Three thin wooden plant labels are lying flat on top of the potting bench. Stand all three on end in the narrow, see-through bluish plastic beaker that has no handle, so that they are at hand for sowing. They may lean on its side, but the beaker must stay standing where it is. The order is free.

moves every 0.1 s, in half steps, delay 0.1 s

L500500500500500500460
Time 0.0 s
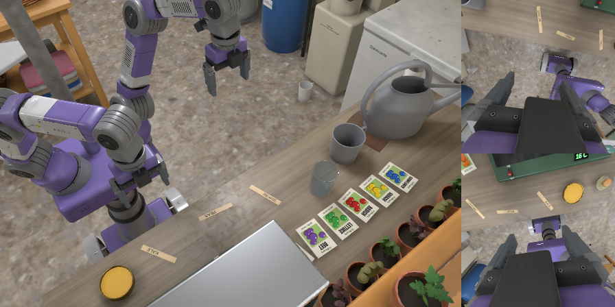C553 R444679359500600500418500443094e375634384 L495657428500600500418500443093e440628468

R491500494 L496504491500498500460
R477500484 L487510478500496500460
R454500469 L473524455500492500500
R429500452 L463540433500490500500
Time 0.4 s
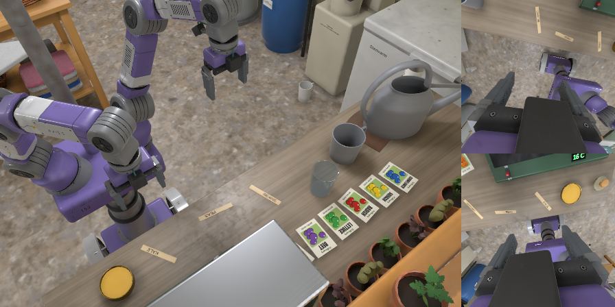C553 R441680357500600500418500443094e373633383 L494659424500600500419500441085e440628468

R415500442 L458552422500488500465
R414500440 L458560422500488500500
R419500444 L460564425500488500500
R424498448 L461564427498488501500
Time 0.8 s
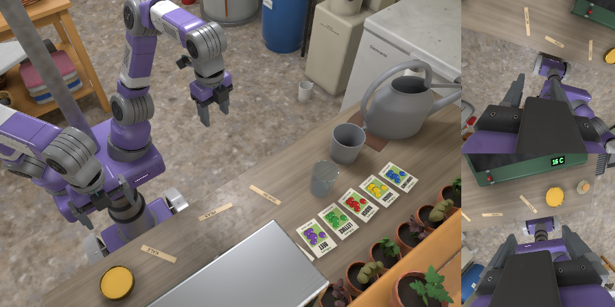C553 R423680345500600500418500443094e359630381 L485671408500600501425501434053e440628466

R440498459 L459566428498488501500
R462500473 L462568432499488498500
R481500487 L465570432499488498500
L465572432498488501500
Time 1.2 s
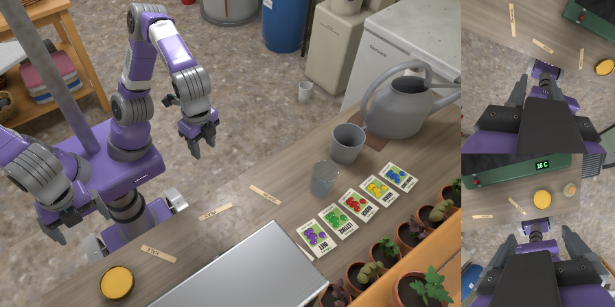C553 R412679337500600500418500443094e351629379 L476686392501600501431501427043e443629460

L463574433498488501500
L463574433498488501500
L464574435500488500500
L464574435500488500500
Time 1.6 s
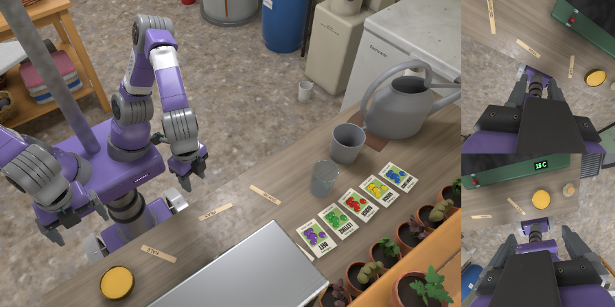C553 R411679337500600500418500443094e350629379 L468702377500600501439500421043e447631450

L465576436497488500500
L466578438497488500500
L467578440500488500500
L467580440500488500500
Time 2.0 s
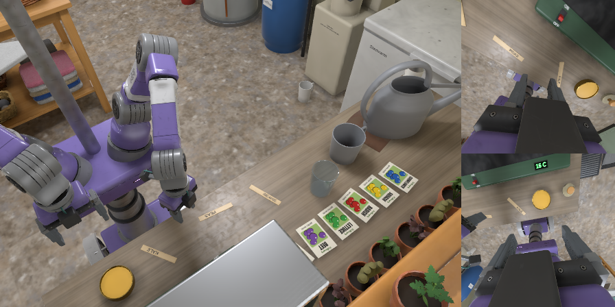C553 R411679337500600500418500443094e350629379 L461719363500600500446500416043e451636435

L469582441498488501500
L470582443497488500500
L473580448499486498500
L476578456500488500500
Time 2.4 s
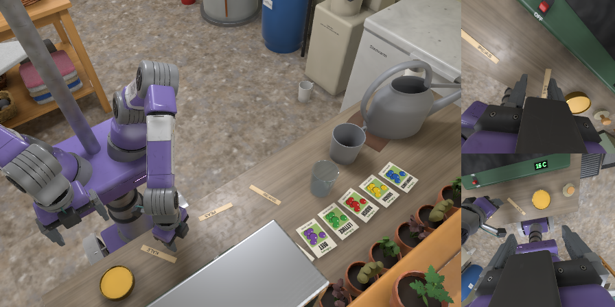C553 R411679337500600500418500443094e350629379 L454737350500600500454500411043e451644419

L484564470498490501500
L491544484497492500500
L497522495
L499508498500498500500
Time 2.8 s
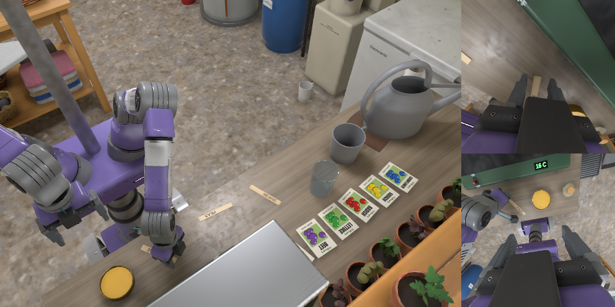C553 R411679337500600500418500443094e350629379 L451750345500600500461500408043e450651409

hold
hold
L501500502
L501508502
L501518502
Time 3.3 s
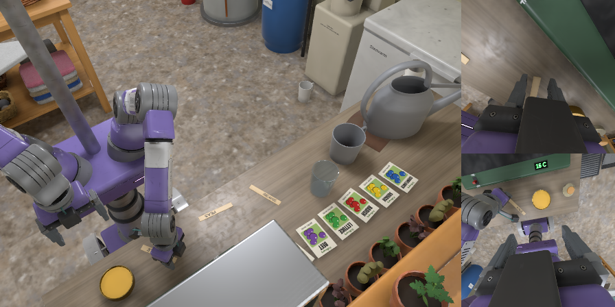C553 R411679337500600500418500443094e350629379 L451750345500600500462500408043e450652408

L501524502
L501524502500500500460
L501516502500500500460
L500508500500500500460
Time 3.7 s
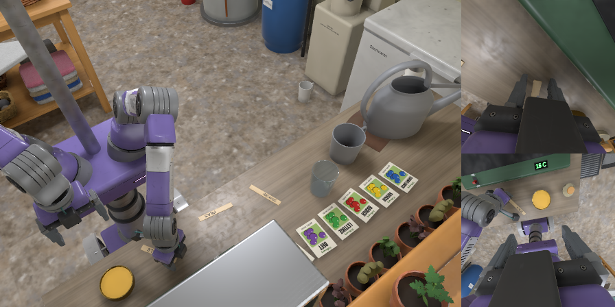C553 R411679337500600500418500443094e350629379 L451755345500600500462500408043e450654407

L499504498500500500460
hold
hold
hold
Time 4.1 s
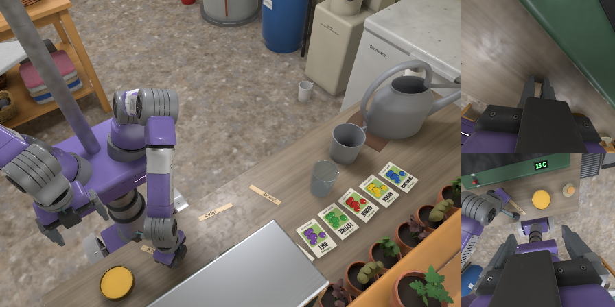C553 R411679337500600500418500443094e350629379 L451756345500600500462500408016e450654406

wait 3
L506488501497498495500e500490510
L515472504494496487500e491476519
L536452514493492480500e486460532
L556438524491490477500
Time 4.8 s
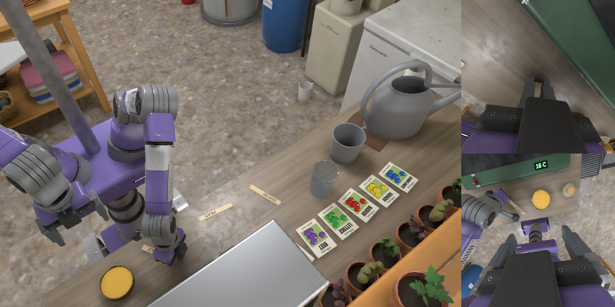C553 R411679337500600500418500443094e350629379 L453753345504600498463500407016e450652408

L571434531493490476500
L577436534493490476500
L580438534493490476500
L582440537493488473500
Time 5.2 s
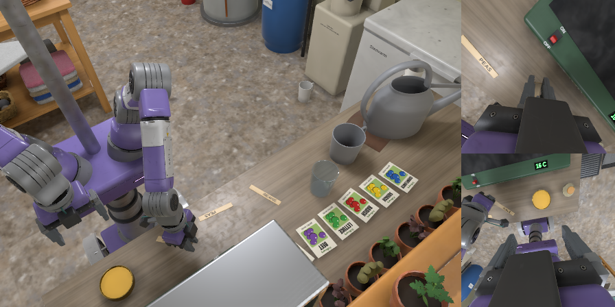C553 R411679337500600500418500443094e350629379 L467739352522597493470500405016e447642419

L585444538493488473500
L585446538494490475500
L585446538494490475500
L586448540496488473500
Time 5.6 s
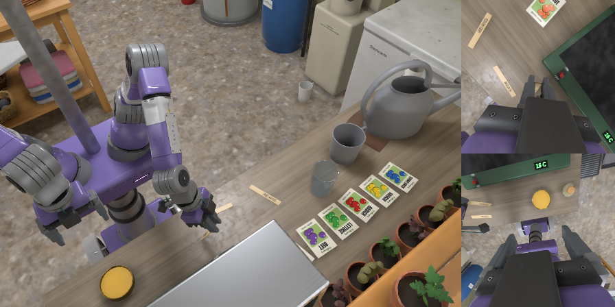C553 R411679337500600500418500443094e350629379 L485726360541591490478500402016e445636428

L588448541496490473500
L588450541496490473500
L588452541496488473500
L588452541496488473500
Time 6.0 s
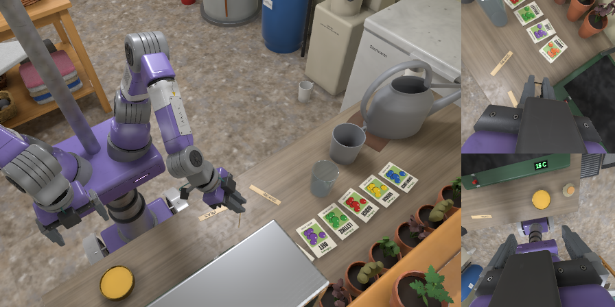C553 R411679337500600500418500443094e350629379 L504715369559581492486500401016e445633435

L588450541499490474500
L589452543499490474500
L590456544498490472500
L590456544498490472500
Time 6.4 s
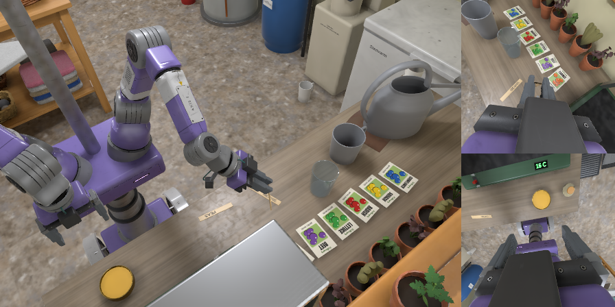C553 R411679337500600500418500443094e350629379 L524705378574567496494500400016e446632439

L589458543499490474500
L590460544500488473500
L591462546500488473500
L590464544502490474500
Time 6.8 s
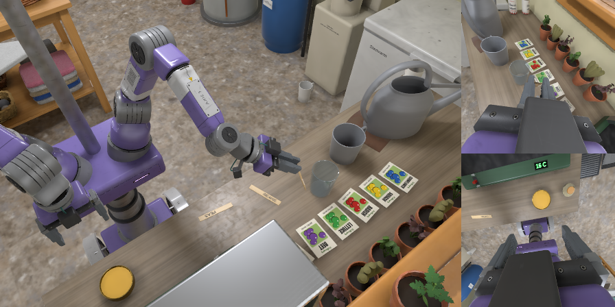C553 R411679337500600500418500443094e350629379 L544695389586551502502500400016e449634439

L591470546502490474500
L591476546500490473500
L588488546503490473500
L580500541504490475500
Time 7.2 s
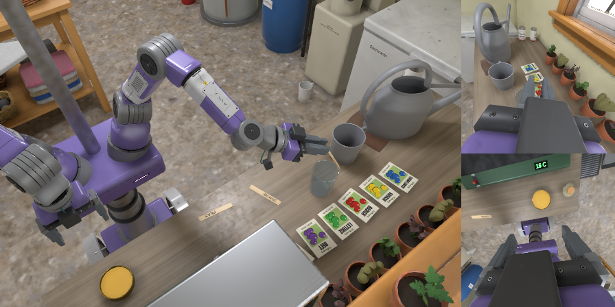C553 R411679337500600500418500443094e350629379 L564688399594533510511500401016e454638434

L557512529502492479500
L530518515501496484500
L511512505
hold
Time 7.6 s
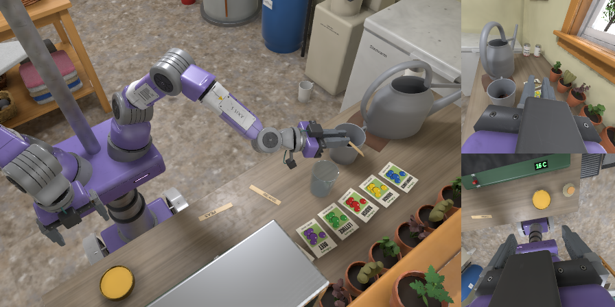C553 R412679337500600500418500443094e350629379 L576690406597518516516500401016e461646428

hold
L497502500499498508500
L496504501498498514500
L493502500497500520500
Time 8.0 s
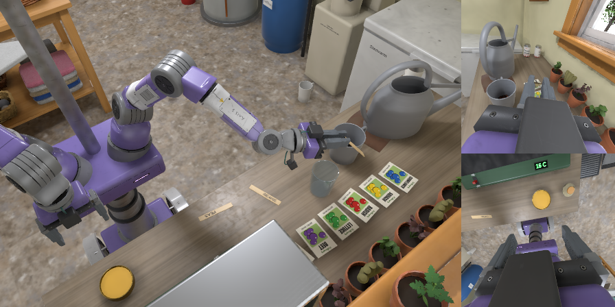C553 R411679337500600500418500443094e350629379 L577691406597520517517500401016e461646428

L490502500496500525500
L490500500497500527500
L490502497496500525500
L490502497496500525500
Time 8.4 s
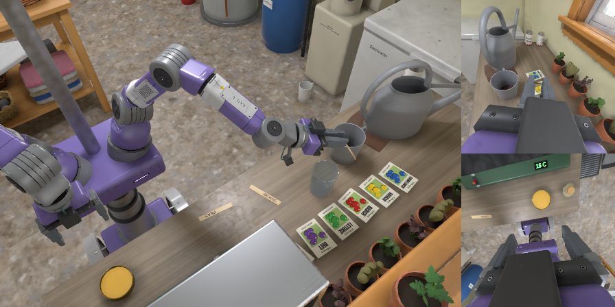C553 R411679337500600500418500443094e350629379 L575691406592536516517500401016e460643432

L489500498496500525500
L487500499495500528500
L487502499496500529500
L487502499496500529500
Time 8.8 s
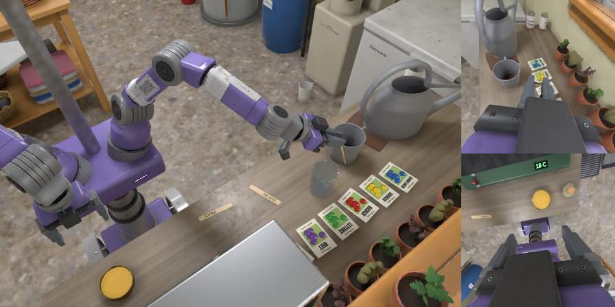C553 R411679337500600500418500443094e350629379 L572691405583554514517500402016e462643436

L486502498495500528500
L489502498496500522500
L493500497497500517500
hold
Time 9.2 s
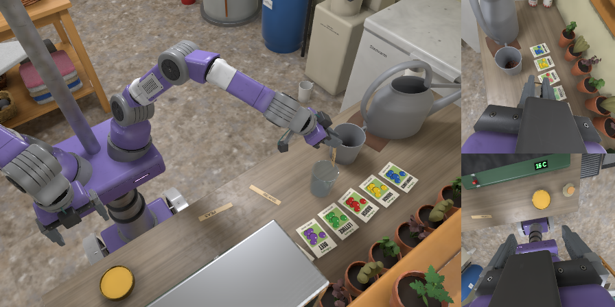C553 R411679337500600500418500443094e350629379 L569691405571570512517500402016e465645438

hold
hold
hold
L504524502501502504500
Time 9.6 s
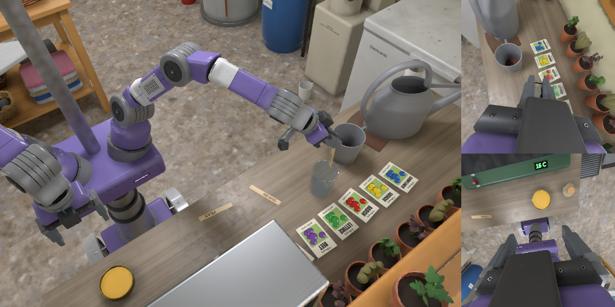C553 R411679337500600500418500443094e350629379 L569691404568572512517500402016e466646438

L510550503499502508500
L517574503496500512500
L518588502497500517500
L520592503497500517500
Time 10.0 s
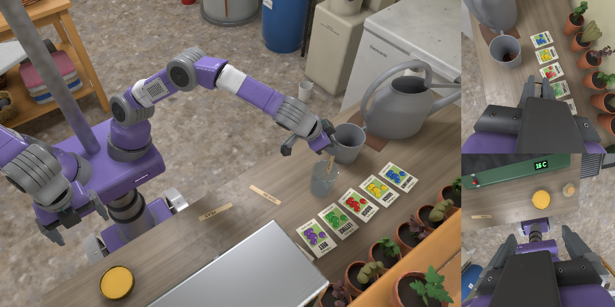C553 R411679337500600500418500443094e350629379 L571704405562578511517500401016e469650437

L517588503498500514500
L514572502498500511500
L510554500498502511500
L506534501
